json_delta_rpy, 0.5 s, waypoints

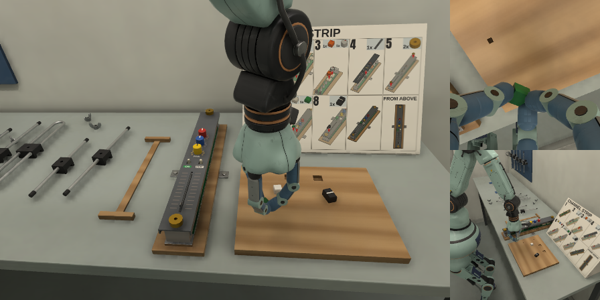R 327 -144 69, 2 -2 -100, -63 -78 0, 7, tips 0 -20 148, 6 6 146, -5 6 146. Base. Camera -8 -227 404, 76 34 -56, 38 -92 -5

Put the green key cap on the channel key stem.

{"arm": {"position": {"x": 52.9, "y": 113.2, "z": 11.6}, "rotation": {"roll": -3.2, "pitch": 1.0, "yaw": 34.2}, "grip": 0.09, "thumb": {"thumb_x": 0.0, "thumb_y": 23.7, "thumb_z": -12.4}, "index": {"index_x": -22.5, "index_y": -15.1, "index_z": -17.6}, "middle": {"middle_x": 22.3, "middle_y": -15.1, "middle_z": -17.6}}}
